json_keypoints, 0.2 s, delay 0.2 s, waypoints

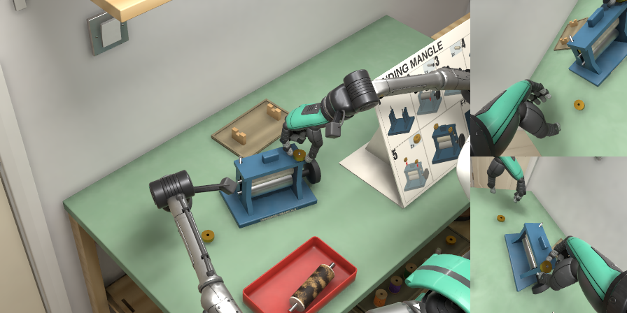R 563 40 954, 0 0 -100, 92 39 0, 16, tips 17 25 125, 15 67 126, 7 44 69, -10 42 62, -21 40 56. L 631 310 903, 0 0 -100, -82 57 0, 56, tips 15 -11 124, 21 -82 126, 4 -82 125, -13 -83 121, -28 -85 109. Base. Camera -108 850 1967, 52 -49 -70, -68 -74 1
{"right": {"points": [563.3, 39.6, 1073.8, 546.9, 32.8, 953.7, 579.9, 46.7, 953.8], "thumb": [16.6, 24.7, 124.7], "index": [14.6, 66.9, 125.9], "middle": [6.7, 44.1, 69.4], "ring": [-9.8, 41.9, 62.1], "little": [-21.3, 40.2, 55.8]}, "left": {"points": [631.4, 310.4, 1023.0, 599.9, 332.0, 903.0, 662.7, 288.9, 902.9], "thumb": [15.1, -11.0, 124.4], "index": [21.3, -82.0, 125.6], "middle": [4.0, -82.3, 125.3], "ring": [-13.0, -82.5, 121.3], "little": [-27.8, -84.8, 109.3]}, "base": [0.0, 0.0, 0.000]}

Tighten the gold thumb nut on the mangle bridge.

{"right": {"points": [563.7, 39.5, 1074.5, 550.6, 34.2, 954.5, 577.0, 45.3, 954.5], "thumb": [-1.4, 30.5, 124.8], "index": [32.1, 60.9, 126.0], "middle": [6.7, 44.0, 69.4], "ring": [-9.9, 41.9, 62.3], "little": [-20.8, 40.1, 54.4]}, "left": {"points": [631.3, 311.3, 1023.1, 600.0, 331.6, 903.0, 662.9, 289.1, 903.3], "thumb": [15.2, -11.3, 124.5], "index": [21.2, -81.8, 125.6], "middle": [4.1, -82.3, 125.3], "ring": [-13.0, -82.4, 121.3], "little": [-27.9, -85.0, 109.3]}, "base": [0.4, 0.1, 0.000]}
